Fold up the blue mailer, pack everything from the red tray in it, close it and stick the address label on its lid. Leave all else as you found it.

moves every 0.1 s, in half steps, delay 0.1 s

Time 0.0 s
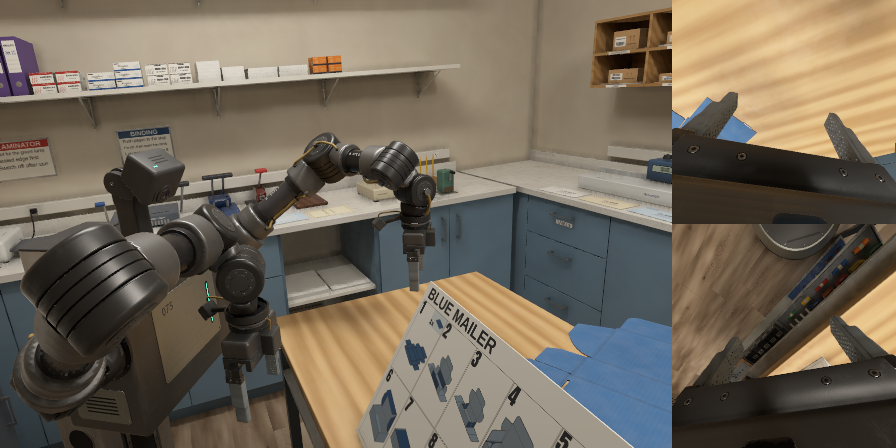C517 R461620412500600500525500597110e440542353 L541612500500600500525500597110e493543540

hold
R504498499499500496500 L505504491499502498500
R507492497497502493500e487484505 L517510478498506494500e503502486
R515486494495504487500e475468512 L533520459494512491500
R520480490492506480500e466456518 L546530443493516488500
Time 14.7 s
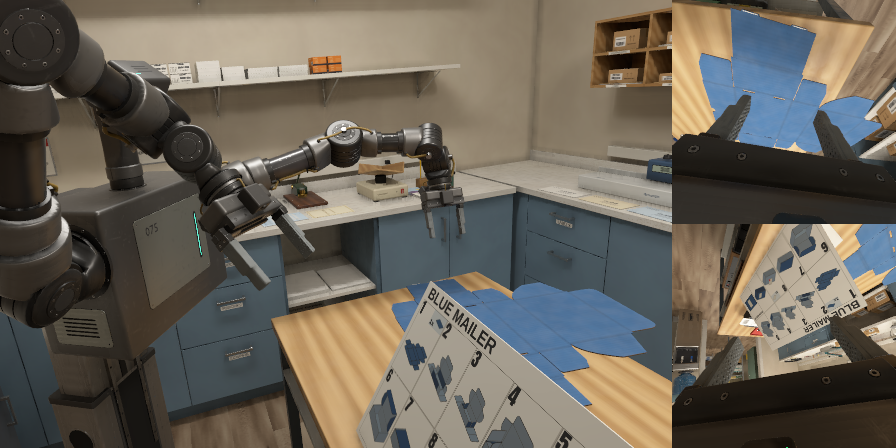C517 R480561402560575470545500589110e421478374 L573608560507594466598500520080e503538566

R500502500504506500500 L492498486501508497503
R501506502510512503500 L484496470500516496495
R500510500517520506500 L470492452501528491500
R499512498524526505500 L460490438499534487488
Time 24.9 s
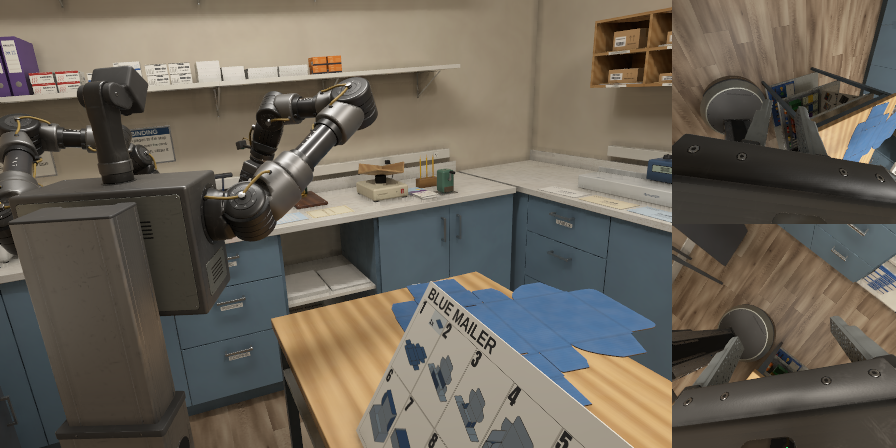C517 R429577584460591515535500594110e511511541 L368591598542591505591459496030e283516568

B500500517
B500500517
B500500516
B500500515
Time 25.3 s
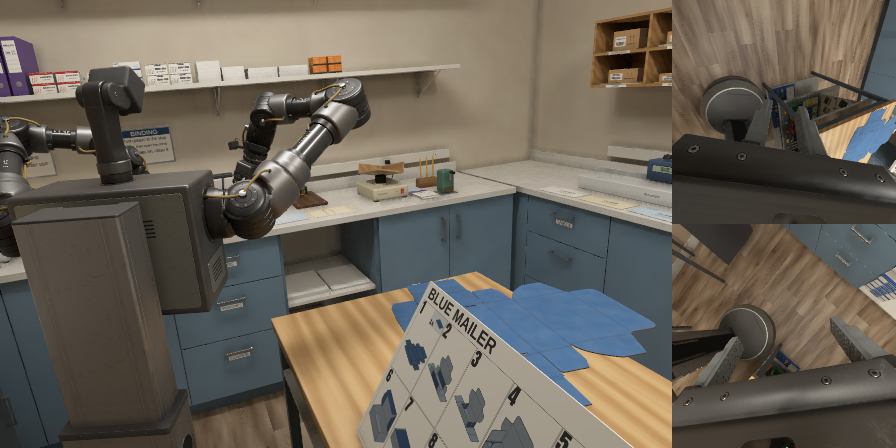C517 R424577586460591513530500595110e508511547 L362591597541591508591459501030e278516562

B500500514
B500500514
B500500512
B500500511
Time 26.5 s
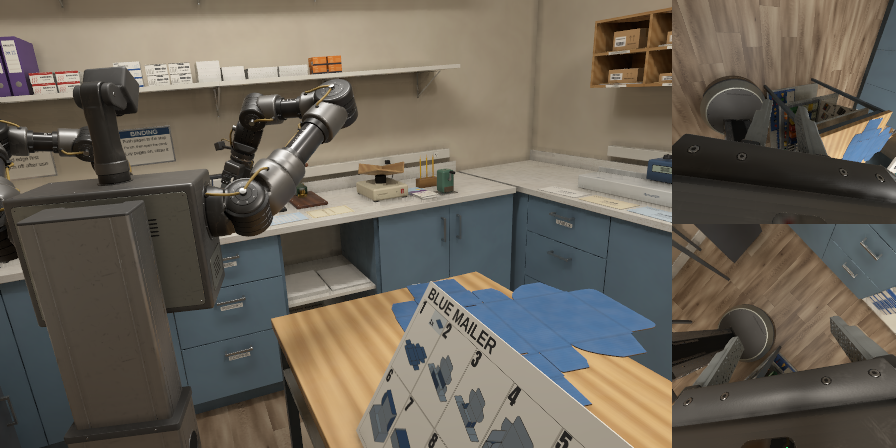C517 R414577589459591509522500598110e501511557 L351591595541591511591459508030e271516553

hold
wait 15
B494500500
B481500500
B465500500
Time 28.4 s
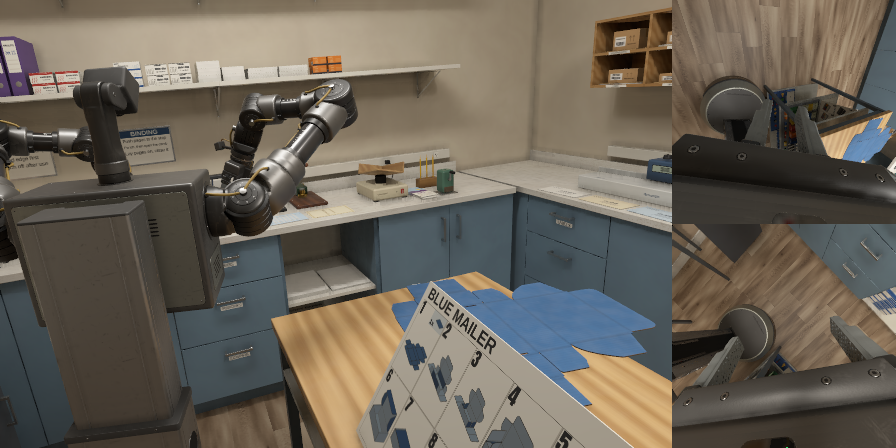C517 R414577588459591509522500598110e501511557 L351591595541591511591459508030e271516552

B454500500
B449500500
B453500500
B464500500
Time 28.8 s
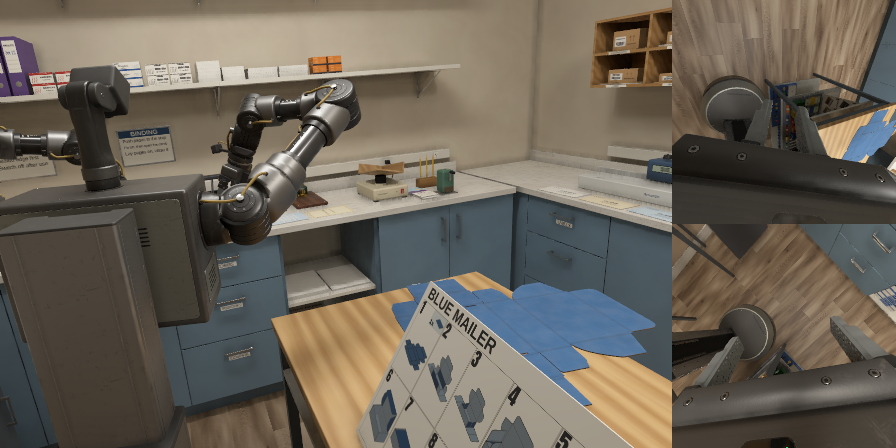C517 R415577570459591509522500598110e502511539 L353591576541591511591459508030e273516535

B480500500
B494500506
B501500520
B501500538
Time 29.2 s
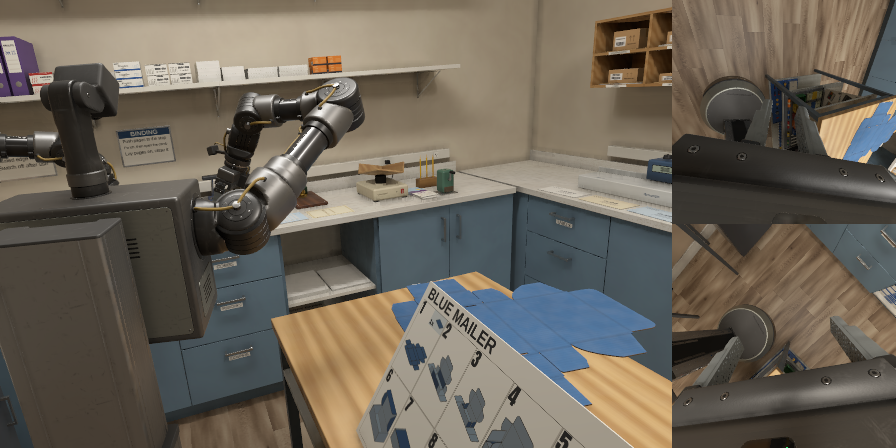C517 R416576559459591509521500598110e503511529 L354591565540591512591459509030e273516524

R494498496 L494498496 B500500553
B500500560
B500500560
R499500503 B500500552
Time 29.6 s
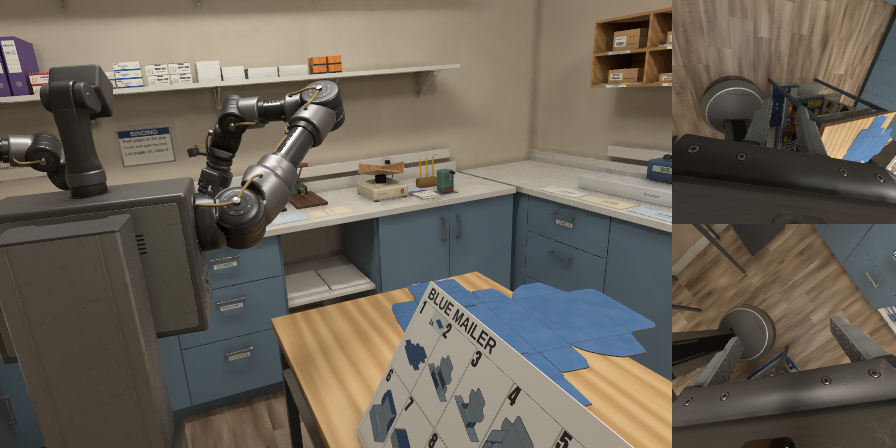C517 R399577563458591503507500600110e490511545 L336591560538591517589459521030e263516507

B500500538
B500500520
R506500498 B505500505
R506500498 L506498498 B515500499
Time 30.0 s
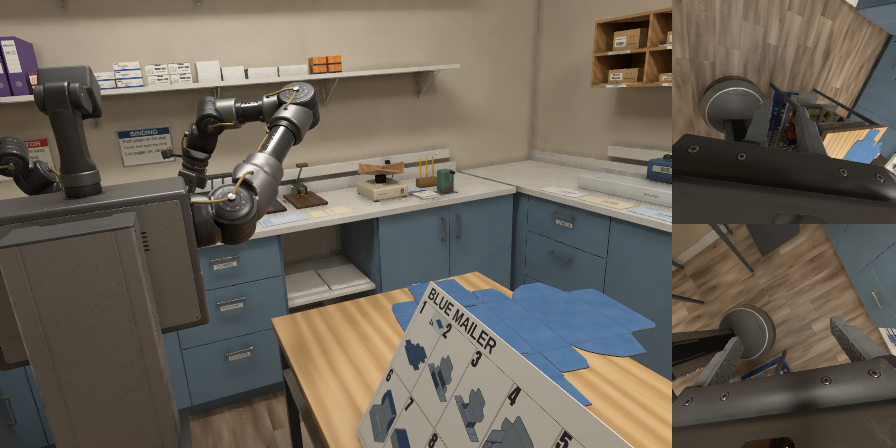C517 R384577564458591498496500600110e477511556 L323591554536591521585458532030e256516492

B528500499
R498504512 B539500500
B550500499
B558500499
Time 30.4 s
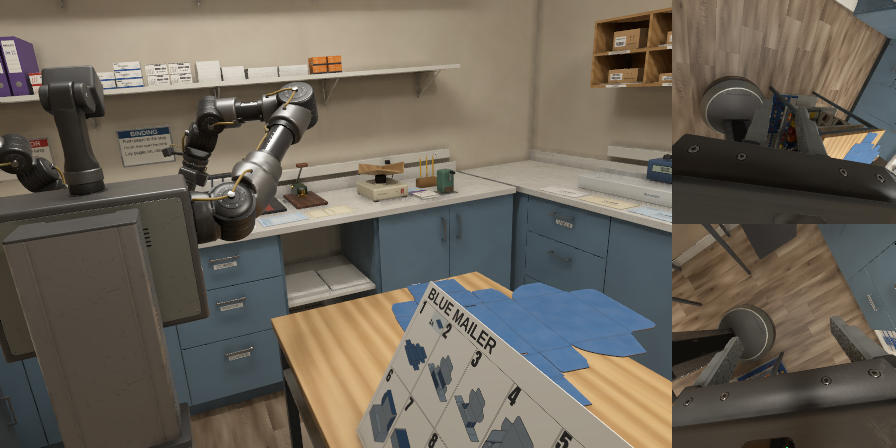C517 R382576573458591499496500600110e474511566 L320591563536591522585459531030e253516502

B562500500
B564500500
B562500499
R499500498 L500500500 B559500499
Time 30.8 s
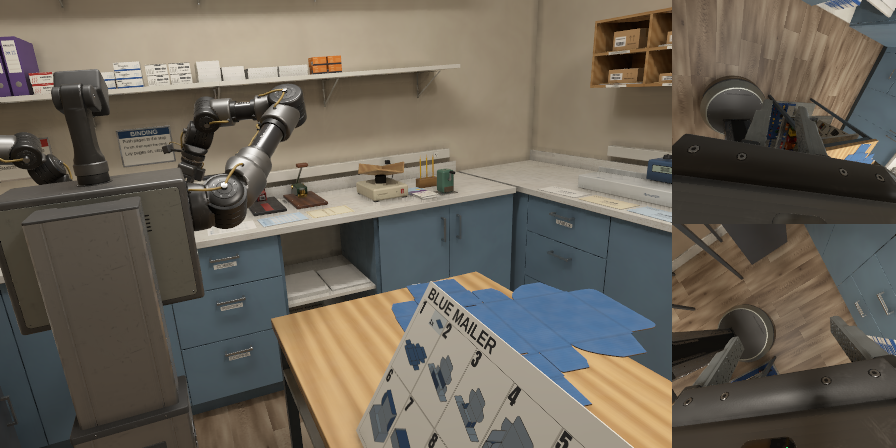C517 R373577598458591498496500600110e465511590 L311591588536591521585459531030e244516527

B552500500
B542500500
B531500500
B517500500
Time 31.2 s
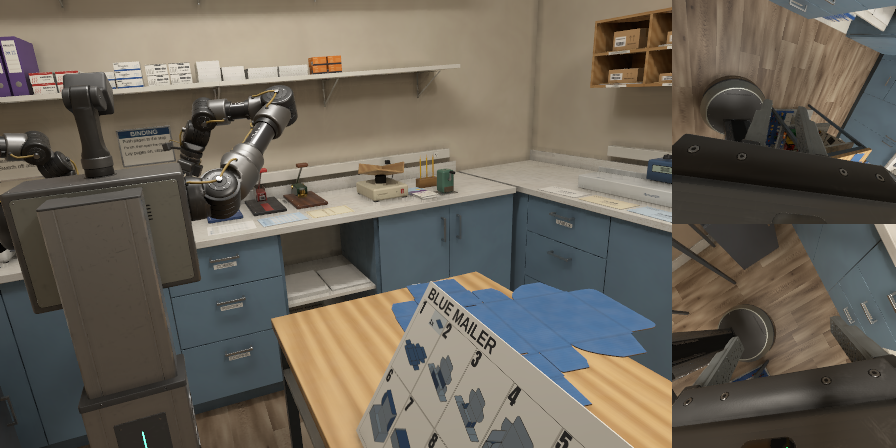C517 R365577620458591498496500600110e457511611 L303592610536591521585459532030e236516548

B507500499
B504500494
B506500488
B511500480
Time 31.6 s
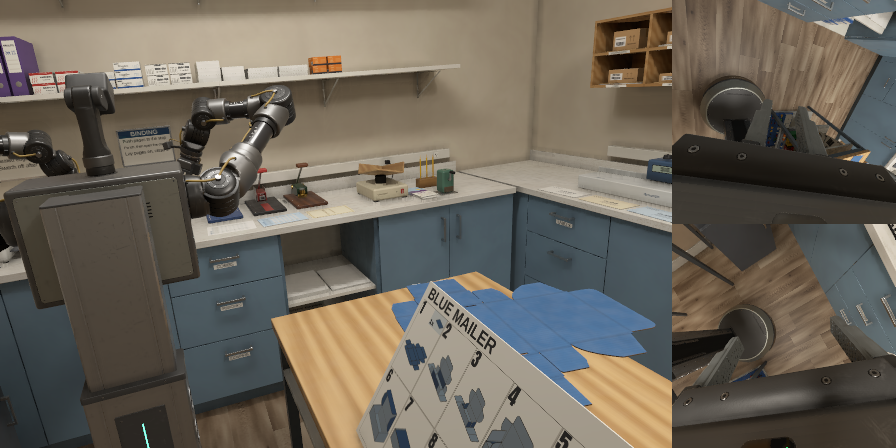C517 R364577624458591499496500600110e456511616 L302591614536591521586459531030e235516554

B516499474
B521499467
R503502503 B525499462
B529499455
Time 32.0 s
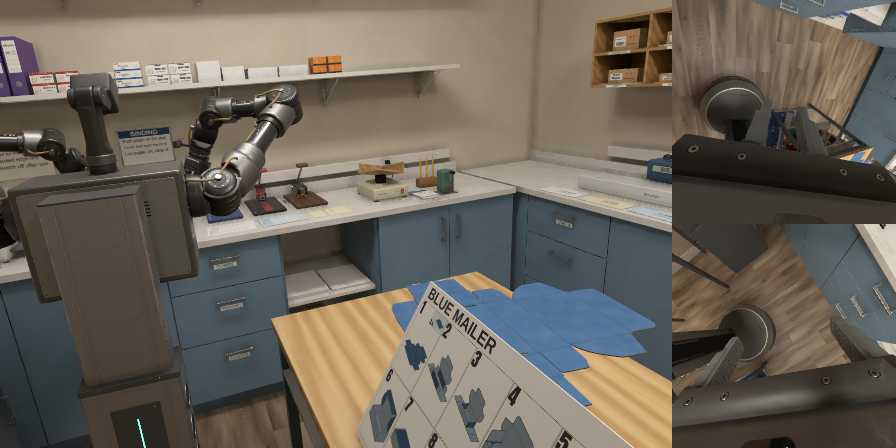C517 R371577630458591502504500600110e462511615 L308591625538591518588458524030e237516570

L502498499 B533498449
L503500503 B536498443
B539498439
R503500503 B542497435
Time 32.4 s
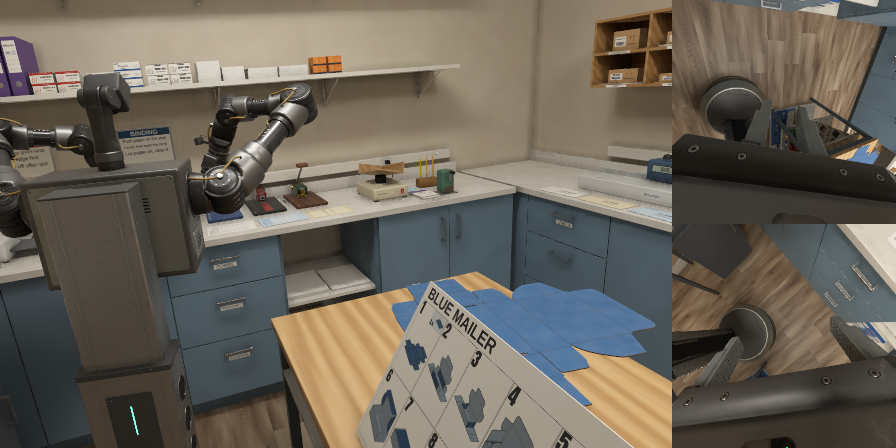C517 R386577640459591508519500598110e474511612 L324591645540591512590458511030e245516601

L502500499 B545497429
B547497427
B550496423
B551496419
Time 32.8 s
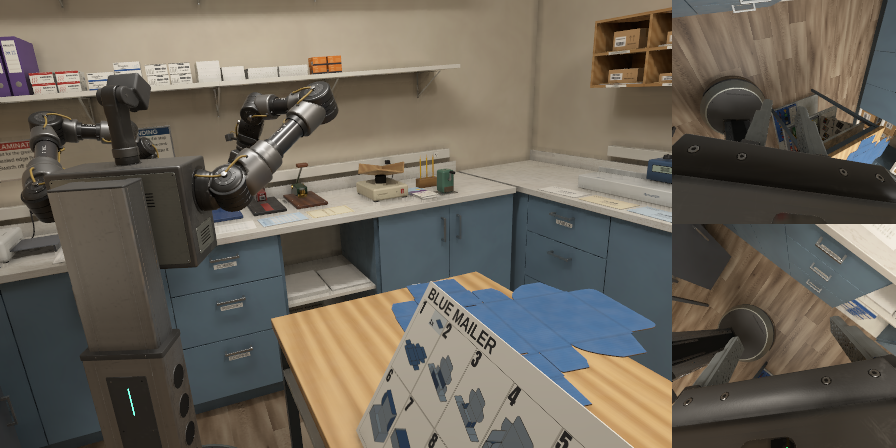C517 R410577652461591516539500592110e490511605 L349591669542591504591458492030e263516642

B553496418
B554496417
B554495415
B554495415
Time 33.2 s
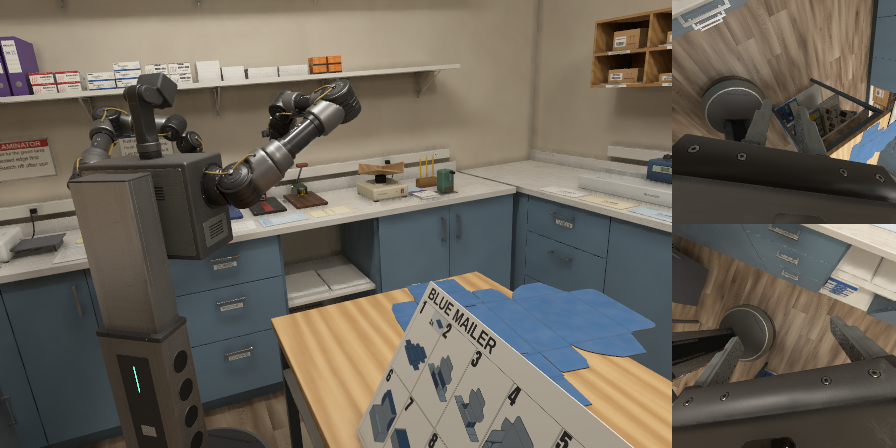C517 R440577659466591525560500580110e506511594 L385591690541591493586458470030e295516685

B554495417
B554495417
R501500497 B553495417
B552495419
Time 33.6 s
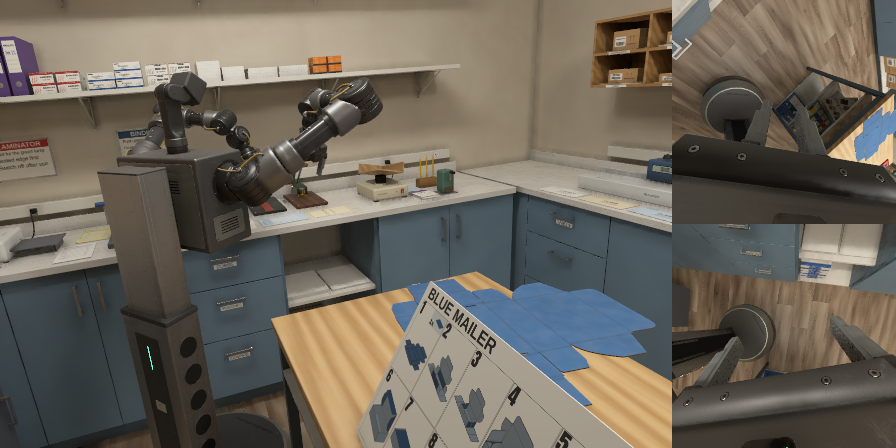C517 R471577657474591533579500562110e519511577 L427591701538591483575459449030e339516720

R501500497 B551496422
B549496426
B547496427
B544496431
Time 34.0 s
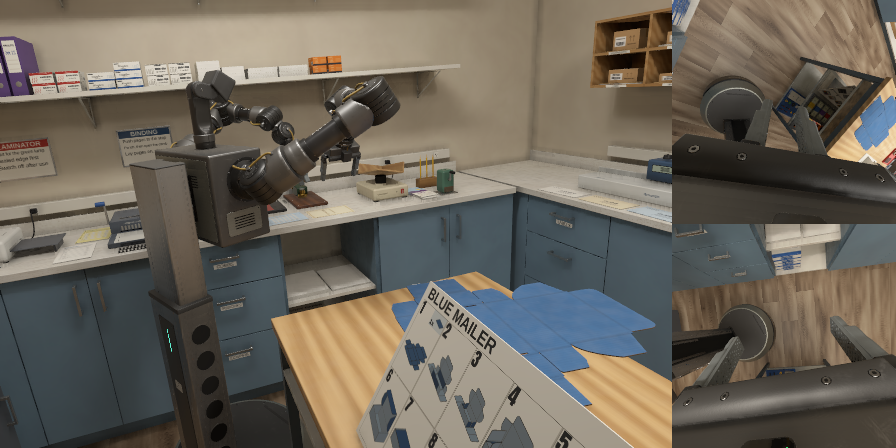C517 R500577649482591538591500541110e527511560 L468591702533591474561459433030e386516741

B541497437
B538497442
B535497447
B531498454
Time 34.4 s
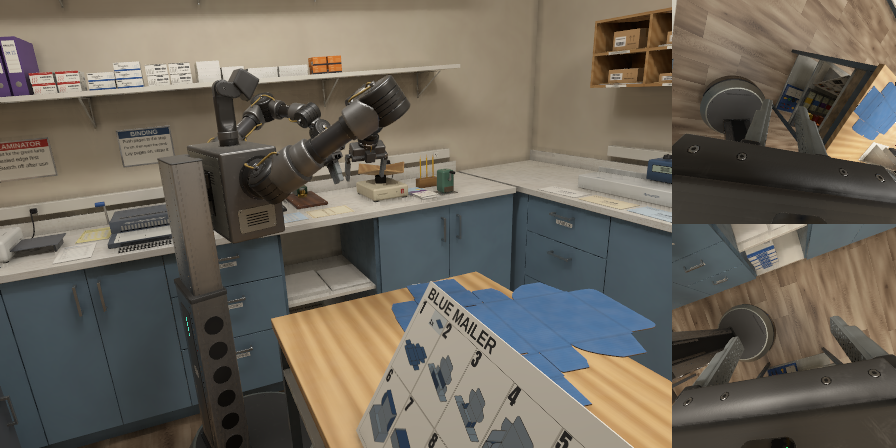C517 R522577636491591541598500522110e531511544 L501591695527591468546459422030e429516750

B528498460
R496498501 B524498466
B519498473
L496498501 B515499481
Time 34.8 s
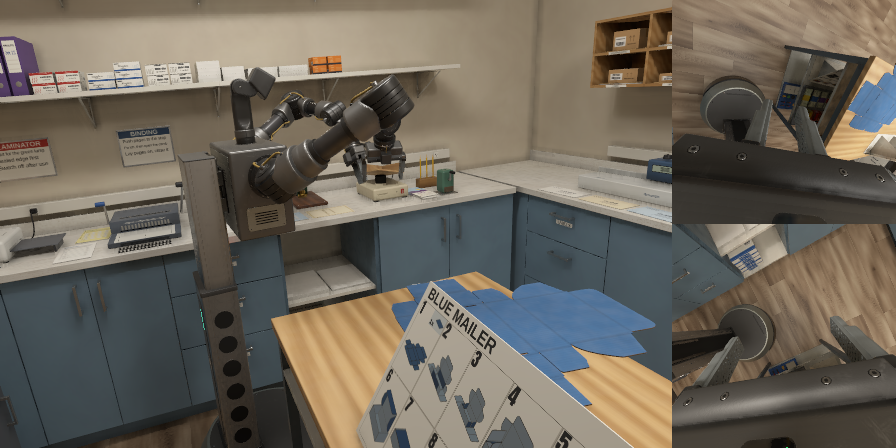C517 R535577625496591542600500508110e531511533 L523591687522591465535459416030e458516751

R496498501 L494498502 B511499486
B507499491
R497500503
hold
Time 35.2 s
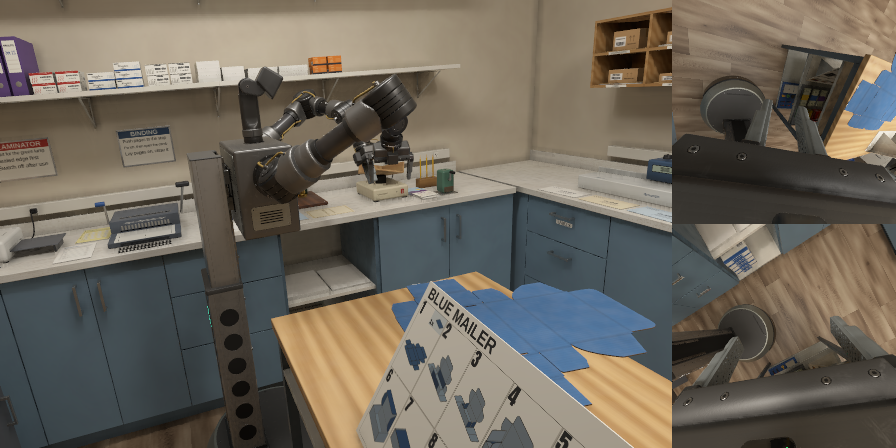C517 R540577622498591542600500504110e532511530 L530591684521591464531459414030e469516751

hold
hold
L500500500
hold
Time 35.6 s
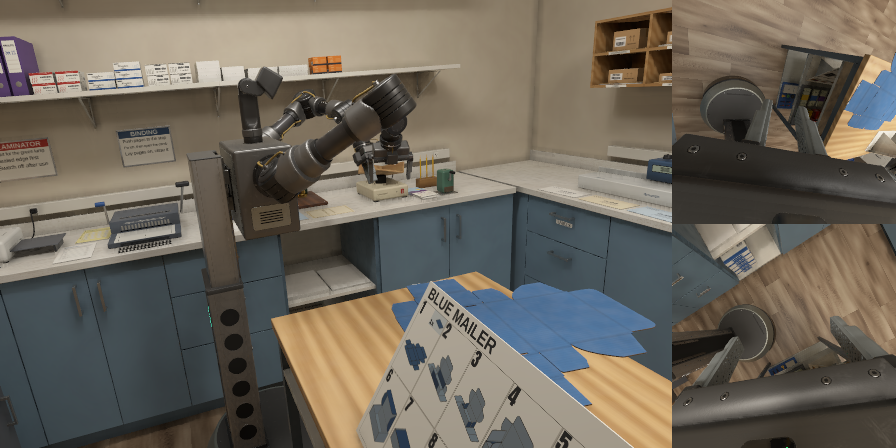C517 R540577622498591542600500504110e532511530 L530591684521591464531459415030e469516751

hold
hold
B500500500
B502500500
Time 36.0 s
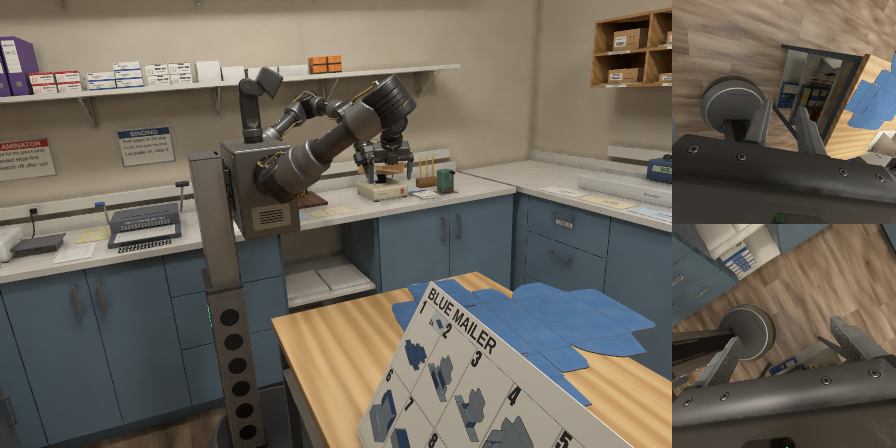C517 R540577622498591542600500504110e532511530 L530591684521591464531459414030e469516751

B508500500
B516500501
B524500504
B531501508
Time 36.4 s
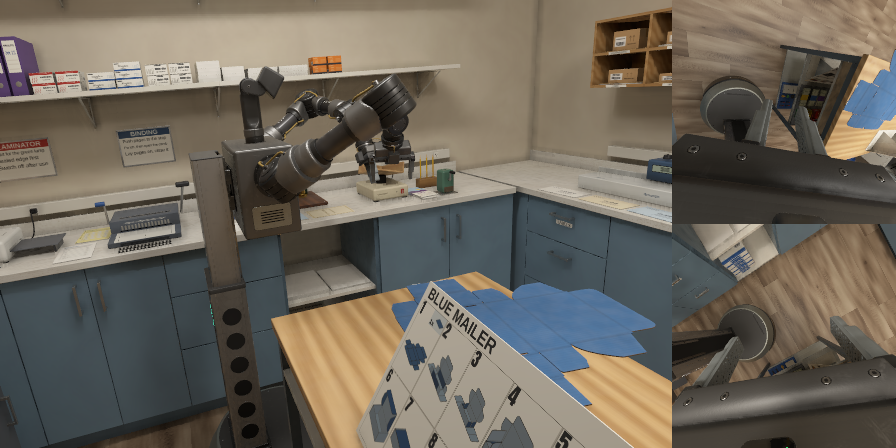C517 R542576621499591542600500502110e534511529 L533591683521591463530459414030e474516751

B538501509
B546501508
B552501506
B557501506
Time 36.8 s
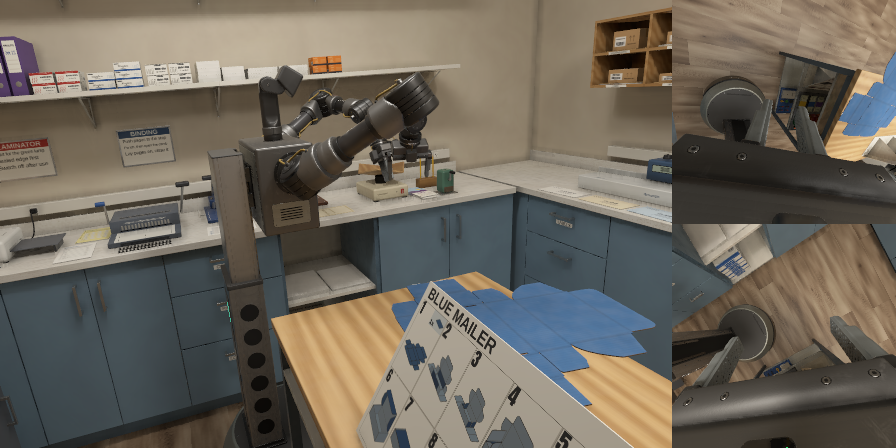C517 R557577627499591542600500503110e549511535 L548591689521591463530459414030e489516757

B562502505
B565502504
B569502502
B571501500
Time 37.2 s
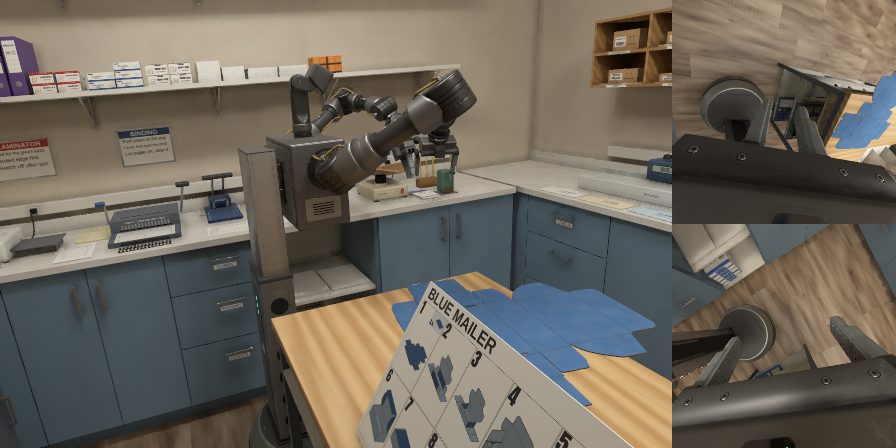C517 R582577637499591542600500504110e574511545 L573591699521591464531459414030e512516766

B573501499
B573501499
B572501499
B571501498
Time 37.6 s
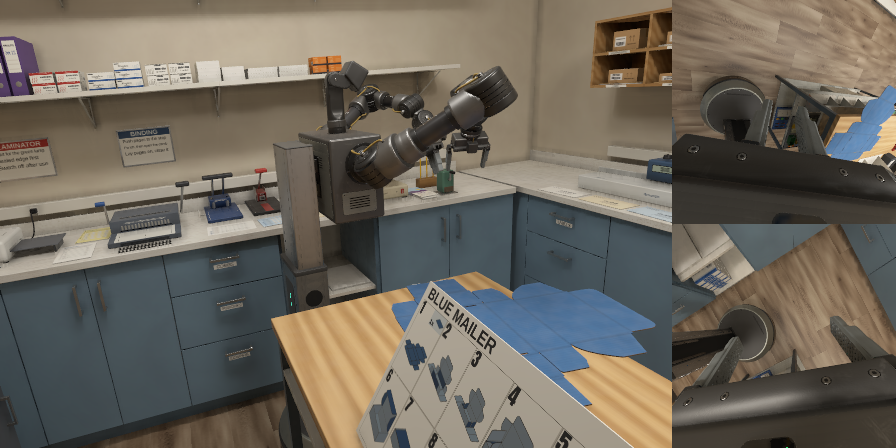C517 R611577648498591542600500504110e603511556 L602591710521591464531459414030e540516777

B568501498
B564501498
B561501498
B556501497
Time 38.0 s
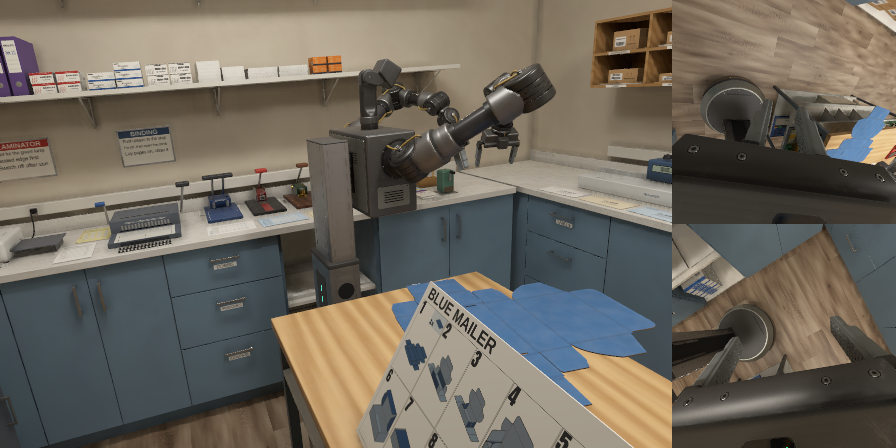C517 R639577658498591542600500504110e631511566 L629591720521591464531459415030e568516787

B551501497
B544501498
B537500498
B530500498
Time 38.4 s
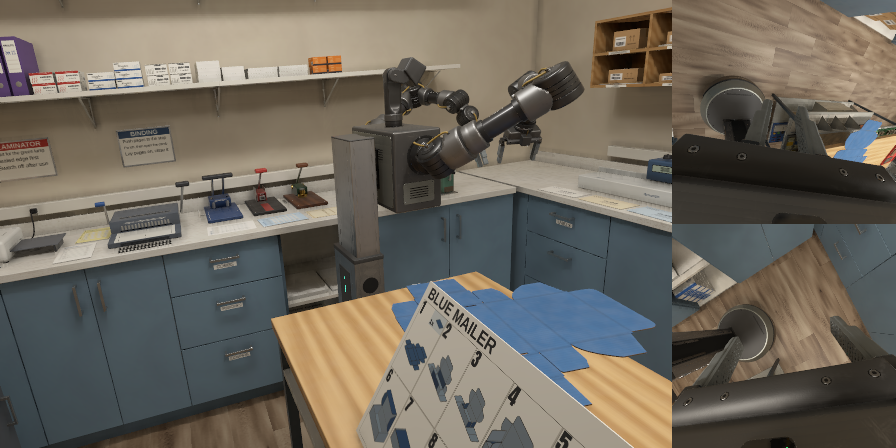C517 R660577666498591542600500504110e652511574 L650592728521591464531459415030e589516794

B522500499
B514501500
hold
B501501498
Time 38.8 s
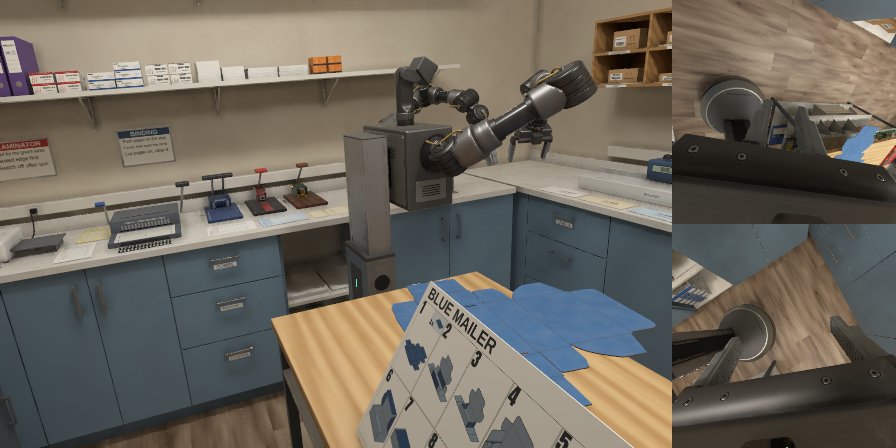C517 R670577669498591542600500503110e661511576 L660591730521591463531459414030e599516797

B498501493
B497501487
B496501479
B496501472
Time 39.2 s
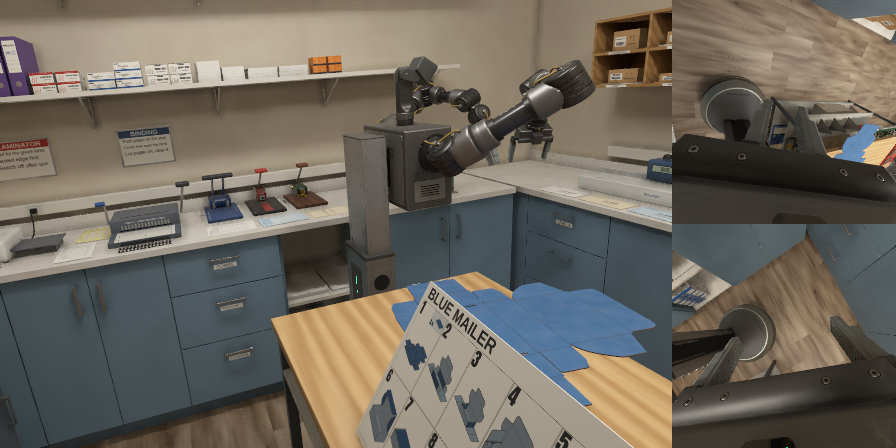C517 R668577666500591542600500501110e658511574 L661591728520591463528458414030e602516796

R501500497 L501500497 B495501466
B493501460
B492501453
R497498497 B492501448
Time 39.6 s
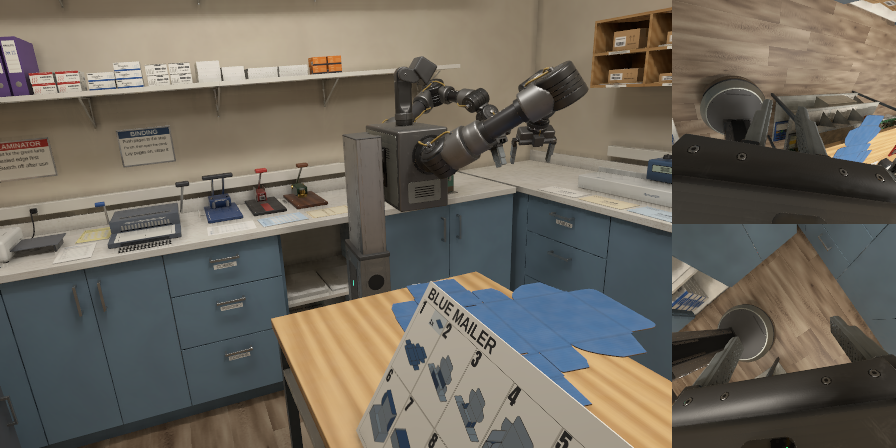C517 R666577653504591542600500491110e646511562 L664591715516591461520458411030e613516789

B491501443
L501500497 B490501437
B490501434
R497500499 B490501430
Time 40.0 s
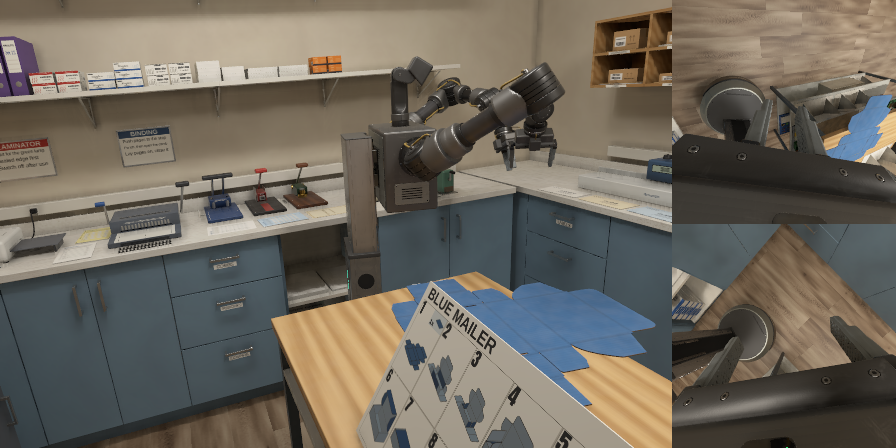C517 R658577632511591541596500474110e622511546 L667591693509591459504459409030e629516775

R497500499 B489501425
B489501423
B488502419
B488502417
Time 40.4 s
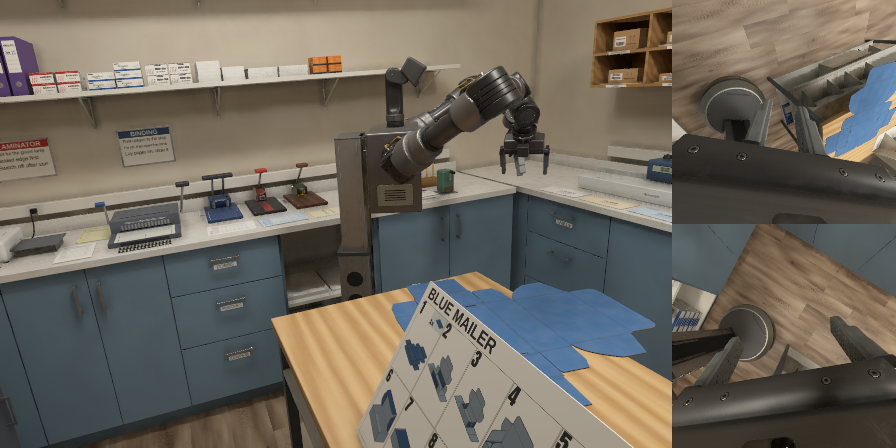C517 R642577607520591537588500453110e589511532 L665591665500591458484459410030e646516754

B487502417
B487502415
B488502416
B488502414
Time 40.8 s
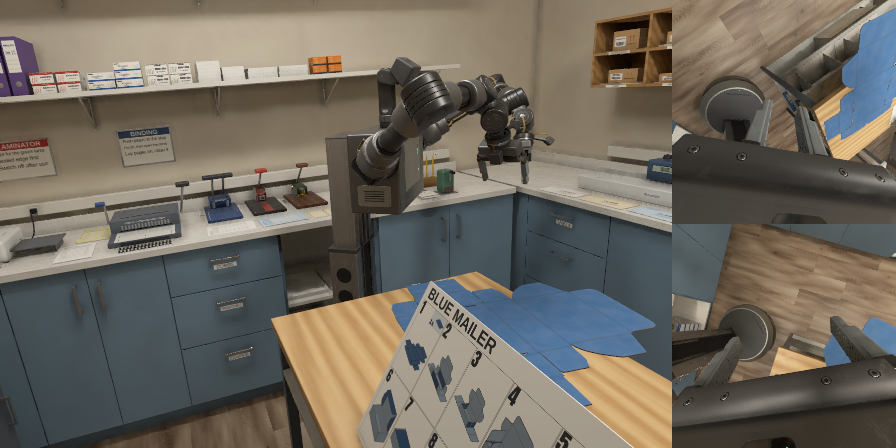C517 R619577584528591531574500433110e548511525 L655591635489591460462459417030e659516726

B488502415
B487502416
B488502420
B489502422
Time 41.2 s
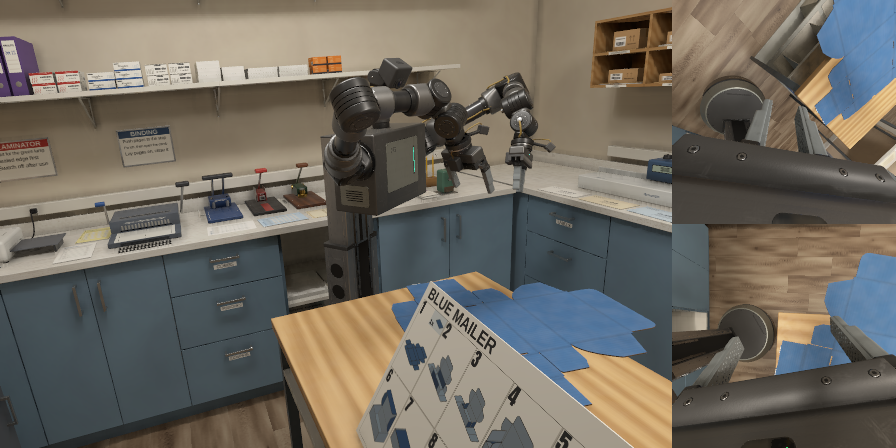C517 R590577568535591523554500416110e506511528 L638591608479591464442459430030e665516694

B489502423
B489502426
B490502432
B491502435
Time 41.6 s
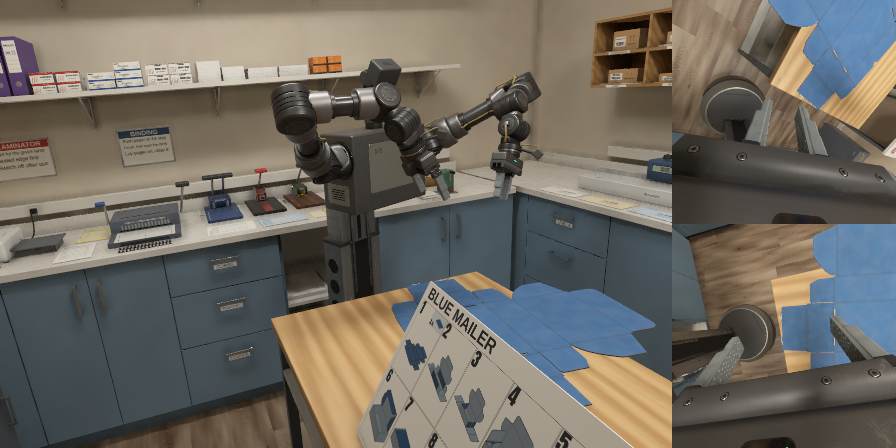C517 R561577560540591514534500406110e470511541 L617591588472591469428459445030e663516666

B492502438
B493502443
R503500501 L503500501 B493502448
B494502455
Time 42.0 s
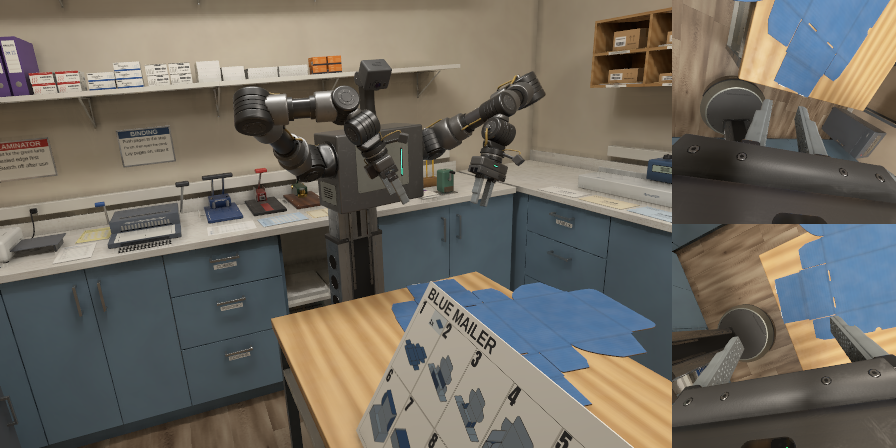C517 R537577559542591507516500401110e444511556 L597591576466591475419459459030e656516644

B495502461
B496502467
B497502473
R504500499 L503500501 B498502479
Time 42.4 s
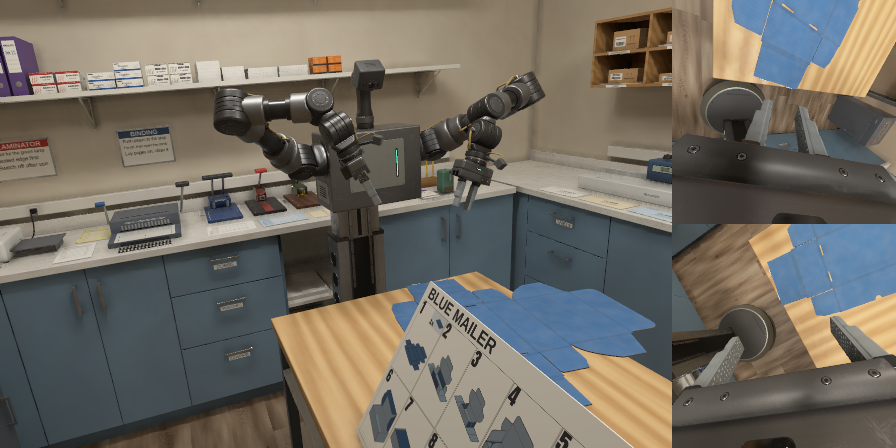C517 R522577561542591502504500400110e430511568 L583591570464591479414459469030e650516631

B499502485
L503500501
hold
hold
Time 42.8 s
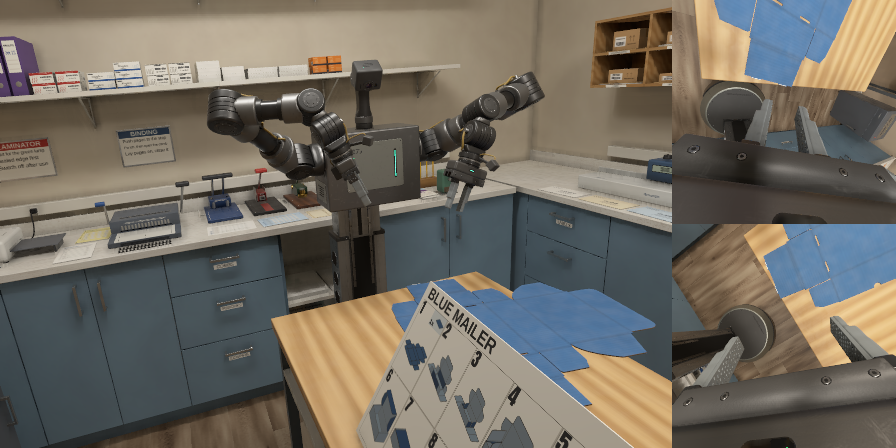C517 R517577561542591500500500400110e425511573 L579591569463591481413459472030e648516627

hold
L500500500
hold
hold
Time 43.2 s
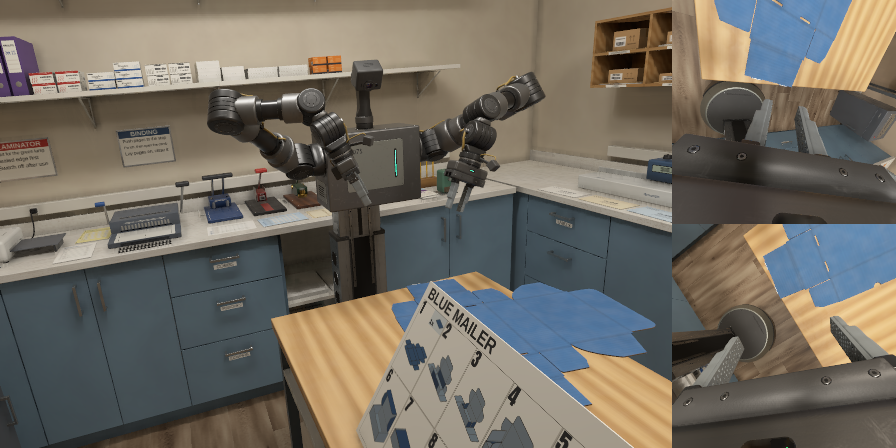C517 R517577561542591500500500400110e425511573 L579591568463591481413459473030e648516626

hold
R510512492 L513506499500498504500 B500500500
R520524479500498500500 L525512498497498508504
R533542465500496500500 L543520495494496513500
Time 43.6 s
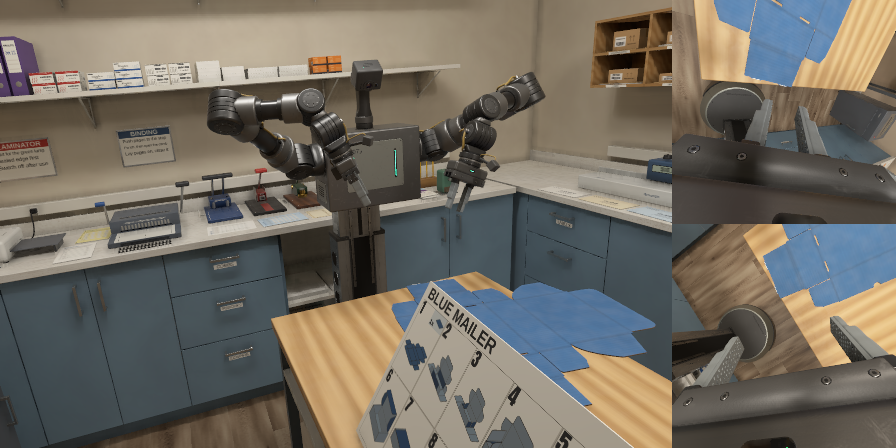C517 R517577561542591500500500400110e425512573 L579591568462590480414458472030e649517627

R544552454499496498500 L556524490494496517500
R551560449499496498500 L565528489493494520500
R553560449499496498500 L565526489491494521500
R551560451499496498500 L565526491491494521500
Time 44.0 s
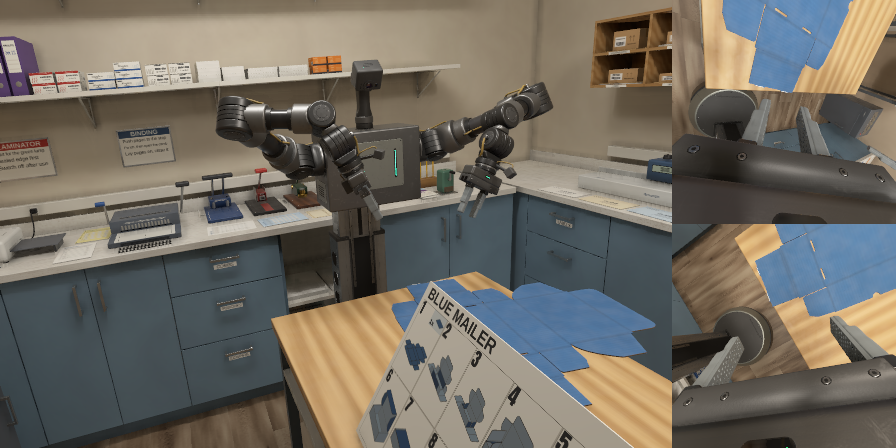C517 R525587553543590501502500400110e433517566 L589596567454585476419448472034e659526633

R550558454499496498500 L565524491493494520500
R551560451499496498500e559532470 L565526491493494520500
R551562449499496498500 L563526492493494520504
R553562449499496498500 L565528489493494520500
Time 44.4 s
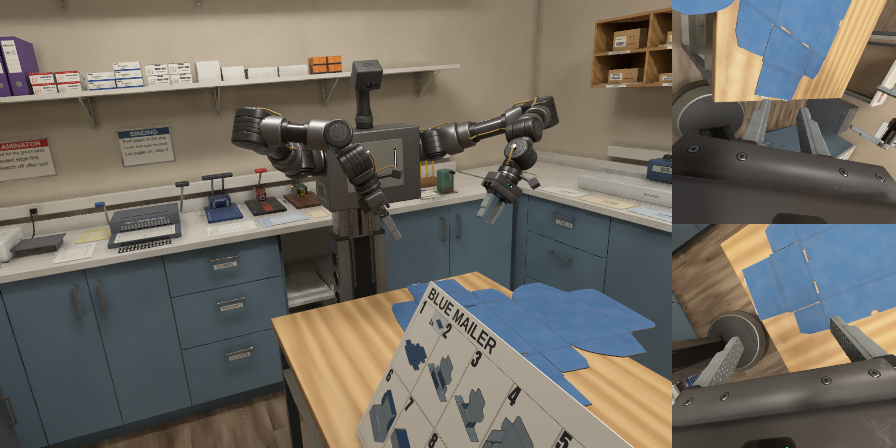C517 R535598543543590503505500400110e445524559 L602601565444577470428436472034e669536642

R551560449499496498500 L563528490493494520500
R551558449499496498500 L563526490493494520500
R549556450499496498500 L563524492493494520500
R549558450499496498500 L566524493491494521500e515538531
